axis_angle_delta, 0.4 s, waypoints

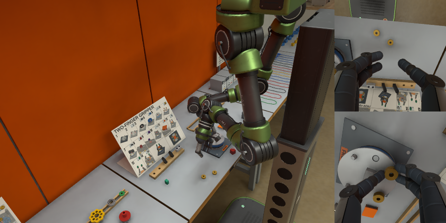R 372 -22 874, 3 1 -100, 87 49 3, 16, tips 0 -17 145, 12 16 146, -12 16 146. L 241 199 991, 0 0 -100, 0 100 0, 27, tips 0 23 145, 12 -21 146, -12 -22 147. Base. Camera -292 983 1883, 57 -60 -56, -76 -64 -10

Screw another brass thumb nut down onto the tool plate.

right position: 0.1 0.2 0.0; rotation: 0.01 0.03 -1.00 60.4; gripper: 0.0; thumb: 0.0 0.8 -0.3; index: 0.0 -0.6 -0.2; middle: 0.0 -0.5 -0.2
left position: 0.0 0.0 0.0; gripper: 2.7; thumb: 0.0 0.0 0.0; index: 0.0 0.0 0.0
base: 0.0 0.0 0.0
